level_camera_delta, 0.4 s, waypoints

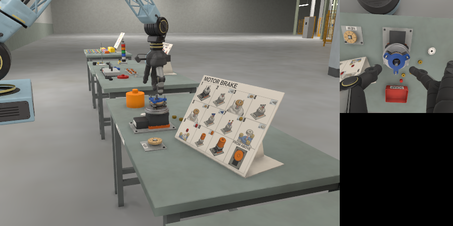R -59 281 1378, 1 100 0, -30 0 95, 72, tips 0 -51 176, 30 125 157, 0 45 178, -30 121 161. Base. Camera 472, 0 28 96, 100 0 0

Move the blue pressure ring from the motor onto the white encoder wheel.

R498501500500500501497t500503500i500500499m500500500r500504496 B500500500
